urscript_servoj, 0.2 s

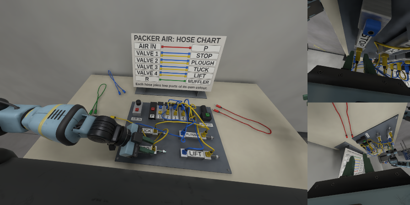R joints 102 84 -70 75 134 -88 -77, 464 -519 251, 26 70 -67, -94 34 0, 25. L joints 97 50 -105 135 63 -30 0, 310 30 71, 0 -76 -65, 100 0 0, 29. Torso joints 436. Base. Head 5 50. Camera 175 7 522, 64 6 -76, 9 -100 0
servoj([1.7790, 1.4730, -1.2173, 1.3026, 2.3321, -1.5396, -1.3476]) # right
rq_move(197) # right
servoj([1.6992, 0.8664, -1.8286, 2.3647, 1.1001, -0.5236, -0.0042]) # left
rq_move(189) # left
set_torso([0.436])
set_base([0.000, 0.000, 0.0000])
set_head([0.0936, 0.8701])

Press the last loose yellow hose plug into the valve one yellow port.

servoj([1.7788, 1.4740, -1.2172, 1.3048, 2.3321, -1.5388, -1.3467]) # right
servoj([1.7347, 0.9093, -1.8374, 2.3916, 1.1567, -0.5197, -0.0453]) # left
